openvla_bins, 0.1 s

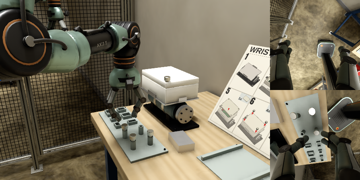R -27 72 685, 1 94 34, -97 10 -23, 33, tips 0 -26 145, 12 24 146, -12 25 147. L -379 -256 1125, 1 94 34, 82 18 -54, 126, tips 0 75 145, 12 -74 147, -12 -74 147. Base. Camera 384, -1 -94 -34

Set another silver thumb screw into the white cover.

128 131 129 128 108 121 66 128 128 128 128 128 128 128 128 128 128 128 128 128 128 128 255 128 128 128 128 128 128 128 128 128 128 128 128
